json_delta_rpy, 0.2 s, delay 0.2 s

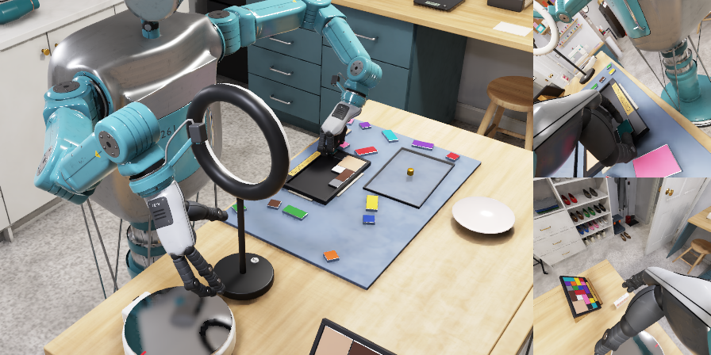R 632 -432 328, 25 61 -75, 50 -75 -44, 96, tips 15 -12 123, 21 106 124, 4 106 125. L 372 310 20, -3 0 -100, 1 100 0, 13, tips 18 -27 107, 17 -65 108, 7 -45 63. Base. Camera 1173 -1025 1010, -50 66 -57, 80 60 -1

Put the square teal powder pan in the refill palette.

{"left": {"grip": 0.18, "thumb": {"thumb_x": 0.0, "thumb_y": 1.0, "thumb_z": -0.1}, "index": {"index_x": -0.7, "index_y": -2.3, "index_z": 0.0}, "middle": {"middle_x": 0.0, "middle_y": 0.5, "middle_z": 1.5}}}
